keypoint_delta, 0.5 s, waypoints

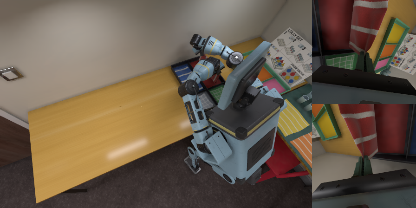R 438 991 1015, 53 81 24, -74 58 -33, 3. L 532 992 805, 53 81 24, 74 -58 33, 3. Base. Camera 1943, 4 89 46, 100 -4 0

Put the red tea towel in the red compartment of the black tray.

R510516506510490504519487507 L509517505509489504518486508 B500500500
